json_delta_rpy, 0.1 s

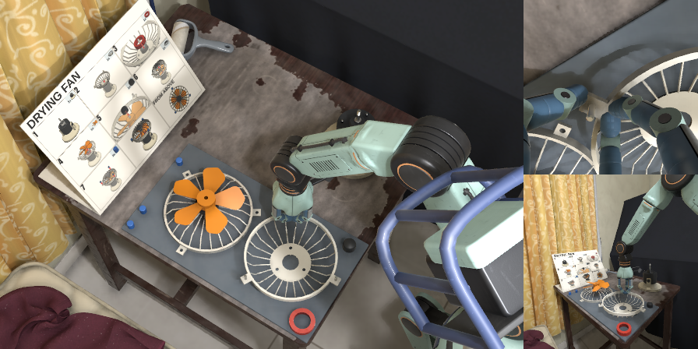R 441 61 55, 0 0 -100, -62 79 0, 12, tips 0 -30 146, 5 3 146, -5 3 146. Base. Camera -31 670 1664, 32 -35 -88, -76 -65 -2

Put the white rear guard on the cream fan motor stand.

{"arm": {"position": {"x": 0.5, "y": 0.2, "z": 12.4}, "grip": 0.16}}
